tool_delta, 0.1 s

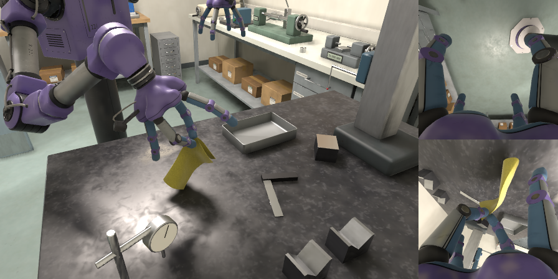R -52 375 598, 53 85 -1, 15 -8 99, 0, tips 0 -11 176, 123 0 175, 0 9 174, -116 0 177. L 51 285 1429, 0 100 0, -39 0 -92, 195, tips 0 110 179, 110 0 179, 0 -110 179, -110 0 179. Camera 528, -1 53 85, 100 2 0

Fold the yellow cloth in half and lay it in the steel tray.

R522462498493500504501t500506497i507500495m500492495r500500500 L500500500500500500500
